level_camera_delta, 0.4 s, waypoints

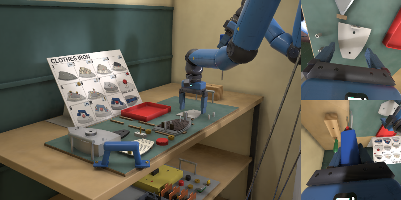R 340 138 1528, -45 86 22, -44 0 -90, 46. L 186 393 1341, 0 100 0, -80 0 59, 94. Base. Camera 427, 0 26 97, 100 -1 0

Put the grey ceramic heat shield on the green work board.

R500499499500500500490 L492456487500500500477 B500500500
